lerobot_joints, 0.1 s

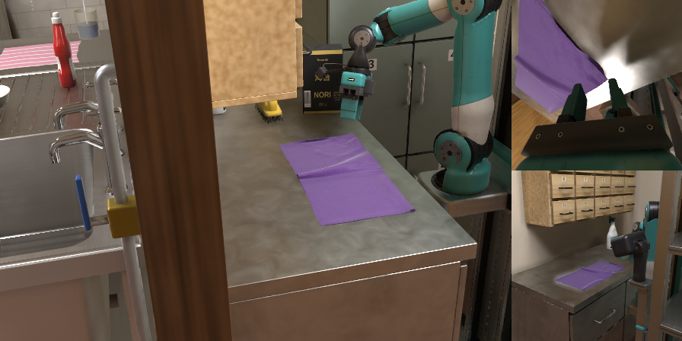R joints 60 -4 127 -40 57 11, 458 -264 62, 25 27 -93, -55 -75 -36, 38. Torso joints 463. Camera 995 1170 690, -17 -87 -46, -97 22 -5
{"j1.pos": 60.0, "j2.pos": -4.3, "j3.pos": 127.1, "j4.pos": -40.2, "j5.pos": 57.0, "j6.pos": 11.1, "grip.pos": 40, "t1.pos": 462.8}

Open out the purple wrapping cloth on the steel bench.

{"j1.pos": 49.2, "j2.pos": -7.5, "j3.pos": 126.3, "j4.pos": -31.5, "j5.pos": 59.1, "j6.pos": 8.9, "grip.pos": 46, "t1.pos": 462.7}
